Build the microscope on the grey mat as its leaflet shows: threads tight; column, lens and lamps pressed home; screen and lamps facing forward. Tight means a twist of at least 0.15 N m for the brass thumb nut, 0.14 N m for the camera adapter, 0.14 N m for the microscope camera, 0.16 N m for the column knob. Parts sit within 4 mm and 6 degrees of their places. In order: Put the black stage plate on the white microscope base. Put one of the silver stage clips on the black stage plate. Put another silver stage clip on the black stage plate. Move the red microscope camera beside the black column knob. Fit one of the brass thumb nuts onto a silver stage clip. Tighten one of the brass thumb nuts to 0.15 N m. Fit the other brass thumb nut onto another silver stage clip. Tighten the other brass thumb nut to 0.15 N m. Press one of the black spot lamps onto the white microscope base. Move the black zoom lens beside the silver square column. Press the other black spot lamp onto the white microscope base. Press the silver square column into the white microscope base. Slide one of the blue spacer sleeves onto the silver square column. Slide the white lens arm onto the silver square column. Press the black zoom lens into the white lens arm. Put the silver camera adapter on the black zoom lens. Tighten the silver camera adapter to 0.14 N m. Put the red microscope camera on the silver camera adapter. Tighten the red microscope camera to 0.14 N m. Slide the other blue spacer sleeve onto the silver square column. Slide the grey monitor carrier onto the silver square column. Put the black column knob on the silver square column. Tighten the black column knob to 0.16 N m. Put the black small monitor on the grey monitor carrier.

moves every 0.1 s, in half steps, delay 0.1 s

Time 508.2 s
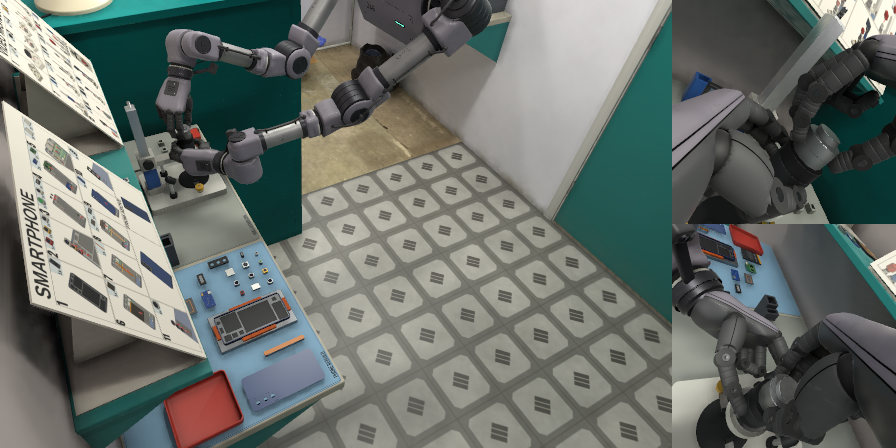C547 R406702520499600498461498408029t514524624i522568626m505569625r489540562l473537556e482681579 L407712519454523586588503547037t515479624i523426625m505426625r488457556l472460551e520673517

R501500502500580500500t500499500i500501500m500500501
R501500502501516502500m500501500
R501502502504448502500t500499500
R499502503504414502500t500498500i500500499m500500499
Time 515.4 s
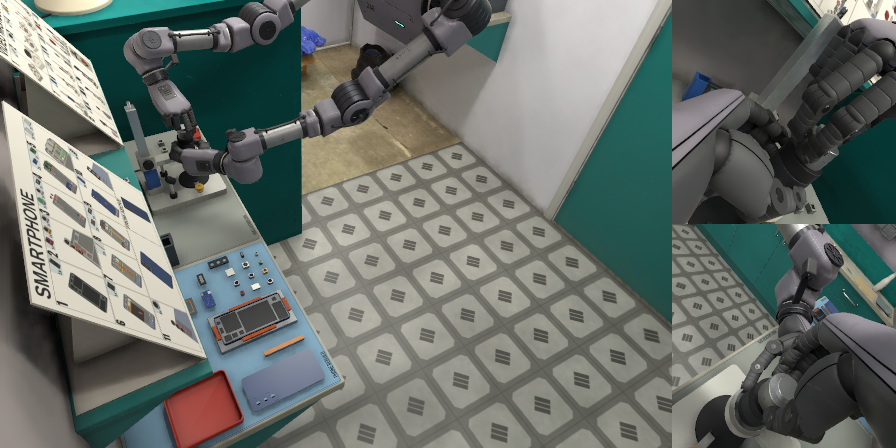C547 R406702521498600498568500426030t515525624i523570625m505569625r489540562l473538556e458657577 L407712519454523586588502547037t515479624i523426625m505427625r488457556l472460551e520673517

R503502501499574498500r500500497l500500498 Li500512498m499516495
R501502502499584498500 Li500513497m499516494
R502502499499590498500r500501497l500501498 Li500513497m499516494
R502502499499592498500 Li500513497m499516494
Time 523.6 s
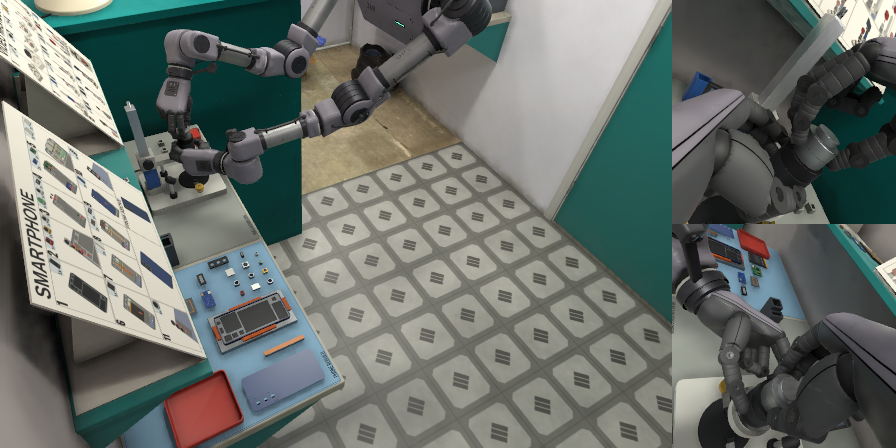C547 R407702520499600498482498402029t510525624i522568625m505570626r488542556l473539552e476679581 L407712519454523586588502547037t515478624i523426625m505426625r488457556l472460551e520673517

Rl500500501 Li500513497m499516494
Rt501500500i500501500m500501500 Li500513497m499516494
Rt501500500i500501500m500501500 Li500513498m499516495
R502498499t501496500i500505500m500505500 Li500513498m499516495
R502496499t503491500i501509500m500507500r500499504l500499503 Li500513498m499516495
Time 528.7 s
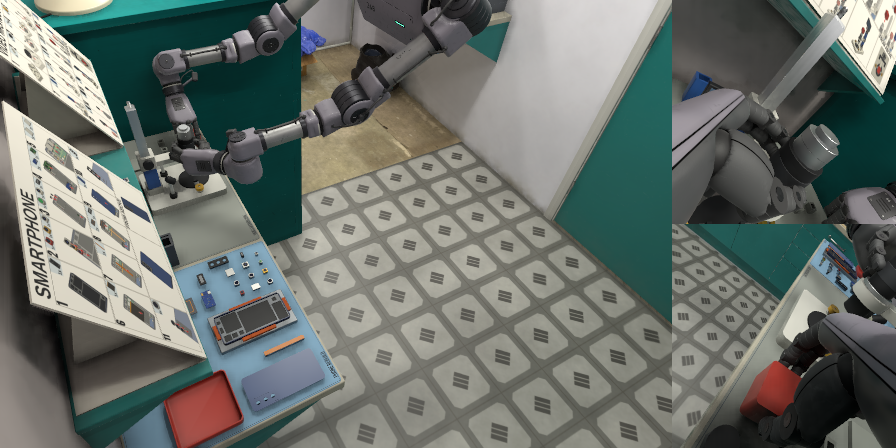C547 R396741565500600500548500412046t515514625i523575626m505576625r489540566l473538560e456674606 L407713519454523586588502547037t515478624i523426625m505426625r488457556l472460551e520673517

Rt503530493i499487497m500486496r500500497 Li501513497m499516495
Rt503532492i499485497m500485496l500500497 Li501513497m499516495
Rt503532491i499483496m500484495r500500497 Li501513497m499516495
Rr500500497l500500498 Li501513497m499516495
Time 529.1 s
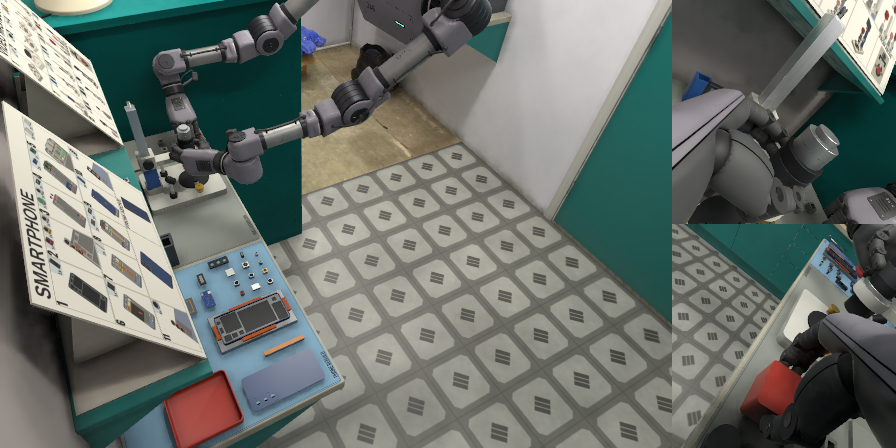C547 R396741565500600500548500412042t515518624i523575625m505575625r489540562l473538557e456674606 L407713519454523586588502547037t515478624i523426625m505426625r488457556l472460551e520673517

Rl500500498 Li501513497m499516495
R499486498r500500497l500500498 Li501513497m499516495
R499462498 Li501513498m499516495
R502438483499502498500r500501497l500501498 Li501513498m499516495
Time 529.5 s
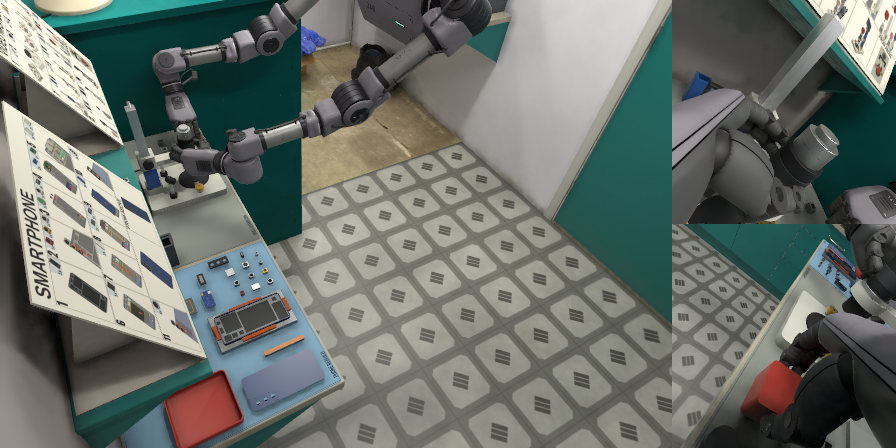C547 R396737565500600500548500412042t514518624i523575625m505575625r489540559l473538555e457675607 L407713519454523586588502547037t515478624i523426625m505426625r488457556l472460551e520673517

R508418461 Li501513498m499516495
R511412443501502497500 Li501514497m499517495
R512410436501504497500r500501499l500501498 Li501513497m499516495
R508412438499506498500 Li501513497m499516495
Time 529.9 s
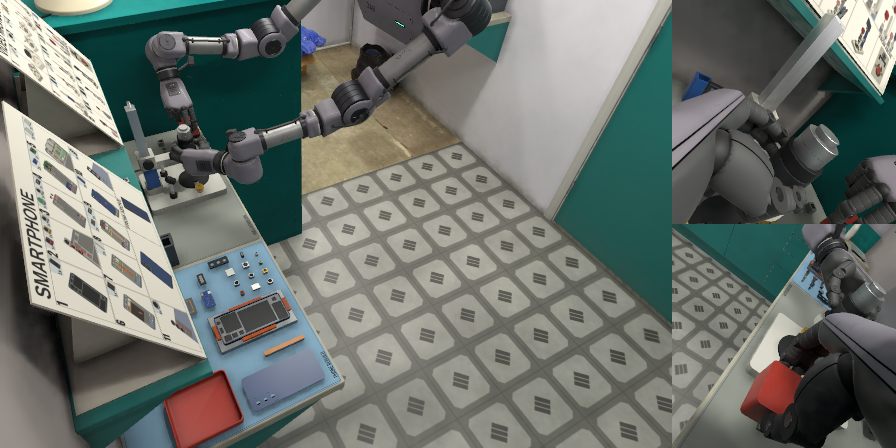C547 R398719554502600500546499411042t514518624i523575625m505575625r488541557l473539553e458674603 L407713519454523586588502547037t515478624i523426625m505426625r488457556l472460551e520673517

R505410440498508501500 Li501513497m499516495
R498406441498508504500 Li501513497m499516495
R495408443499508505500 Li501513497m499516495
R497412439500506507500 Li501513497m499516494
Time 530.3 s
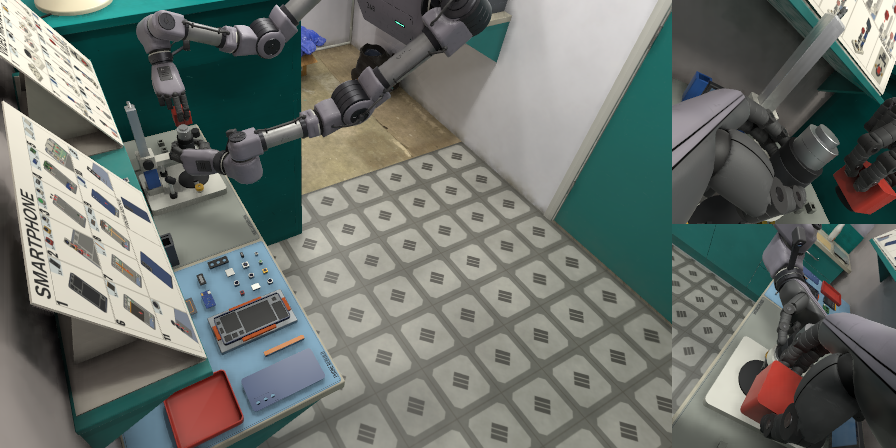C547 R398698542499600499541500409042t514518624i523575625m505575625r488542556l472539551e457669594 L407713519454523586588502547037t515478624i523426625m505426625r488457556l472460551e520673517

R510418432499502505500 Li501513498m499516495
R523428424 Li501513498m499516495
R538444421501496497500 Li501513498m499516495
R537474432501494495500 Li501513497m499516495
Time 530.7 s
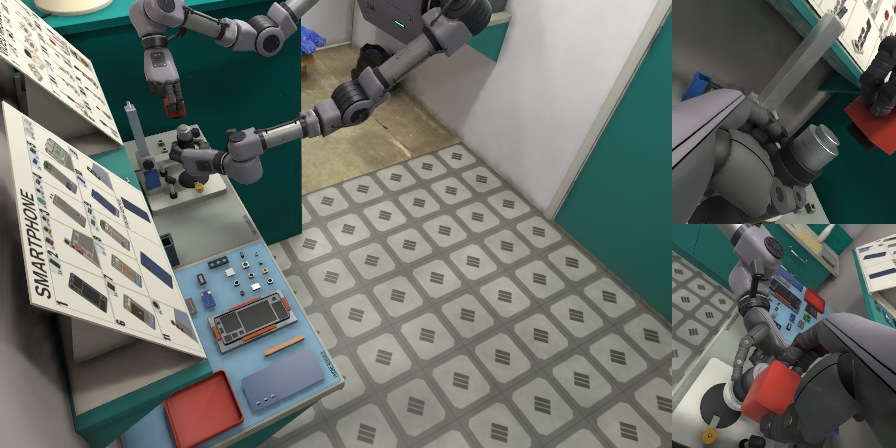C547 R403683526497600499541500409042t514518624i523575625m505575625r488542556l472539551e458662581 L407713519454523586588502547037t515478624i523426625m505426625r488457556l472460551e520673517

R522512462 Li501513497m499516495
R509528488500498500500 Li501513497m499516495
R503518498 Li501513497m499516495
Li501513497m499517495
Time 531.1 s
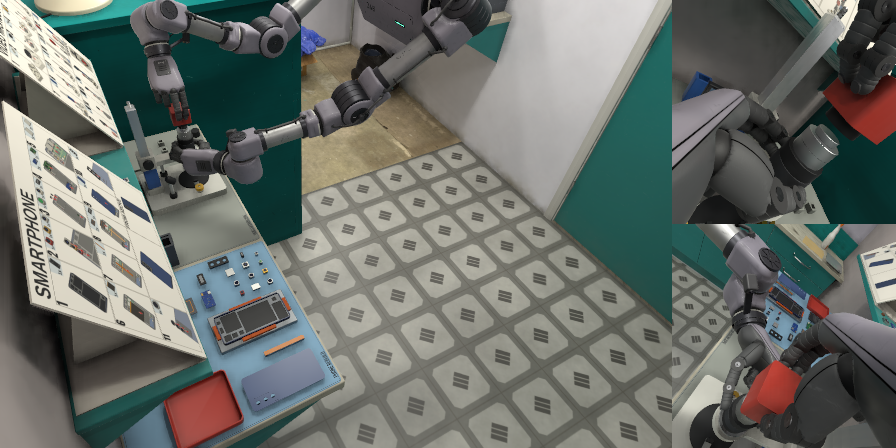C547 R406686521498600499543500410042t514518624i523575625m505575625r488542556l472539551e460662578 L407713519454523586588502547037t515478624i523426625m505426625r488457556l472460551e520673517

Li501513497m499516495
Li501513498m499516495
R500500500500504500500 Li501513498m499516495
R502502499500512500500 Li501513497m499516494
R503504498499514498500 Li501513497m499516495
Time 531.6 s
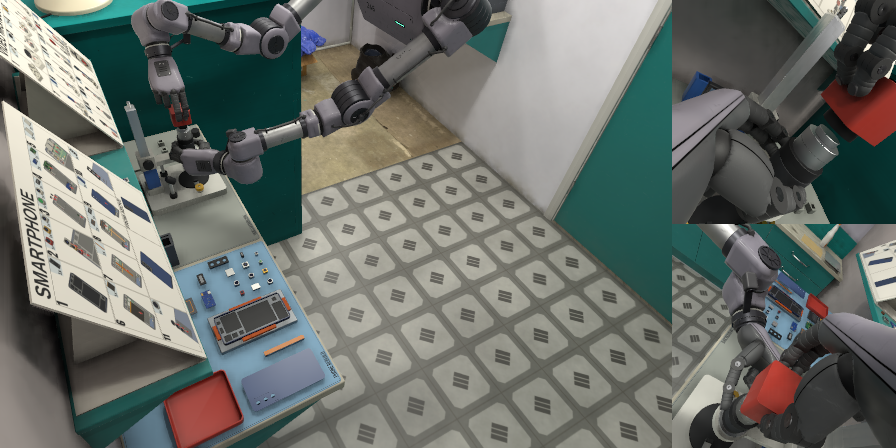C547 R406686520498600499539500408042t514518624i523575625m505575625r488542556l472539551e461663578 L407713519454523586588502547037t515478624i523426625m505426625r488457556l472460551e520673517

R502504499 Li501513497m499516495
R500504500500502500500 Li501513497m499516495
Li501513497m499516495
Li501513498m499516495
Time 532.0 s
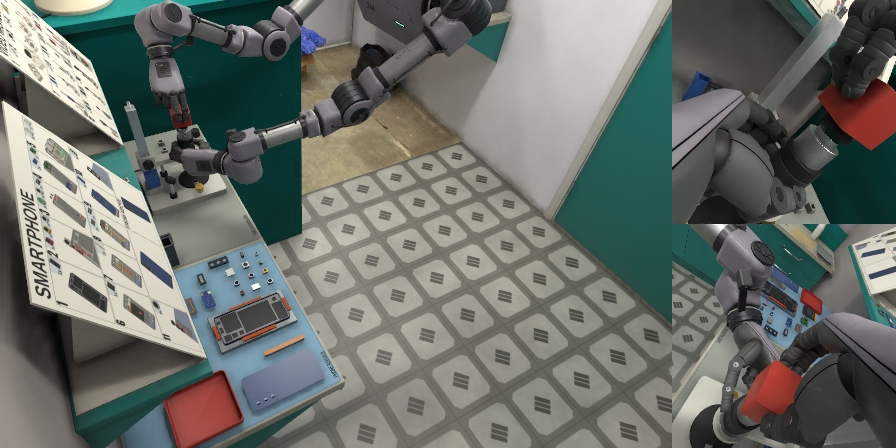C547 R407687520499600499536499407042t514518624i523575625m505575625r488542556l472539551e462664579 L407713519454523586588502547037t515478624i523426625m505426625r488457556l472460551e520673517

R500498500 Li501513498m499516495
Li501513498m499516495
R500500500 Li501513497m499516495
R500504500 Li501513497m499516495
R500508500 Li501513497m499516495
R500508500 Li501513497m499516495
R500508500 Li501513497m499516495
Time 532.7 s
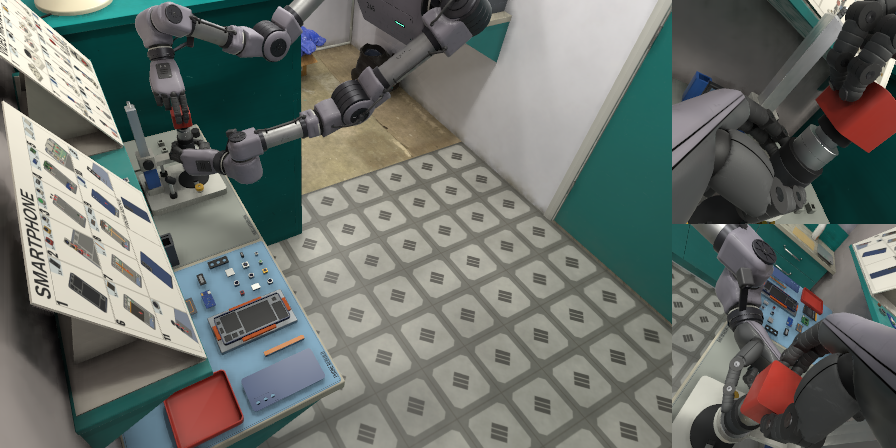C547 R407688520499600499536499407042t514518624i523575625m505575625r488542556l472539551e462665579 L407713519454523586588502547037t515478624i523426625m505426625r488457556l472460551e520673517

R500506500 Li501513497m499516494
R500504500 Li501513498m499516495
Li501513498m499516495
Li501513497m499516495
Li501513497m499516495
Li501513497m499516495
R500502500500524500500 Li501513498m499516495
